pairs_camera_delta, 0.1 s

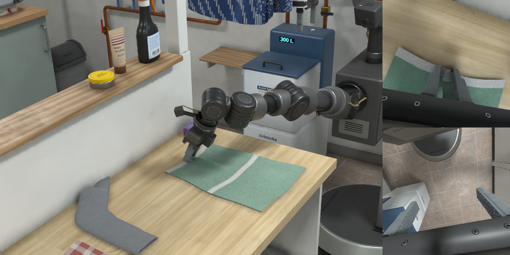R 454 -407 2293, 4 90 44, -57 39 -73, 110. L -5 86 1767, -33 73 60, 50 -40 76, 22. Camera 879, -4 -90 -44

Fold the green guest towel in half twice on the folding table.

R: position x=-1 y=+0 z=-1 | L: position x=-1 y=+5 z=+2 rotation rx=-0.1 ry=+0.2 rz=-0.4 grip=-10
